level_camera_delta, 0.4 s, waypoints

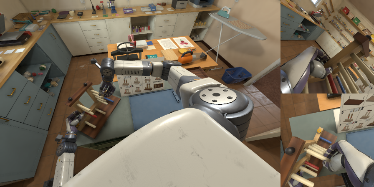R -253 514 351, -56 66 -50, 26 71 65, 10, tips 15 35 124, 22 60 125, 4 60 125, -13 55 122, -28 57 110. L -404 614 265, 48 11 87, 88 2 -48, 16, tips 19 -33 124, 22 -64 127, 4 -64 126, -13 -63 122, -27 -59 108. Base. Camera 1609, 0 82 57, 100 0 0

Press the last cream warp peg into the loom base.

R495502504500500500490t500516494i499491497m501493497l500500500 L504509500501501496486t500472488i498522492m501510496r501506498l500500500 B500500500
